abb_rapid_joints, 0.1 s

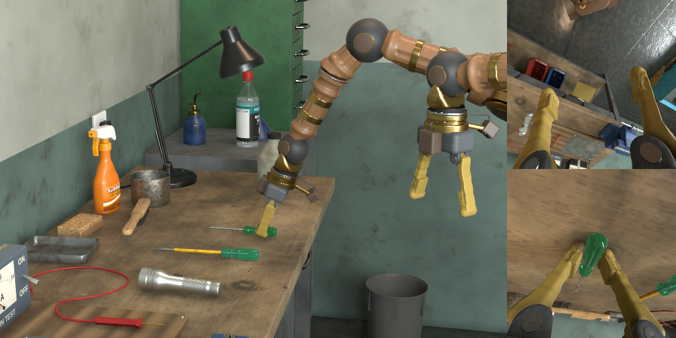R joints 125 46 -28 85 26 -9 -32, 375 -665 19, 23 -24 -94, 71 70 0, 20. L joints 116 3 77 85 116 81 -102, 426 -59 257, 0 0 -100, 0 100 0, 100. Torso joints 481. Camera 1391 859 661, -52 -81 -26, -84 54 0
T_ROB_R: MoveAbsJ [125.1,46.4,-28.0,85.2,26.2,-9.2,-32.2], vmax, fine, tool0;
T_ROB_R: g_MoveTo 19.8;
T_ROB_L: MoveAbsJ [115.6,2.6,77.1,85.3,115.8,81.5,-102.1], vmax, fine, tool0;
T_ROB_L: g_MoveTo 100.0;
Set_torso [481.5];

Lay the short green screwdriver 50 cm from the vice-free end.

T_ROB_R: MoveAbsJ [125.2,46.3,-28.1,85.1,26.2,-9.6,-32.2], vmax, fine, tool0;
T_ROB_R: g_MoveTo 11.9;
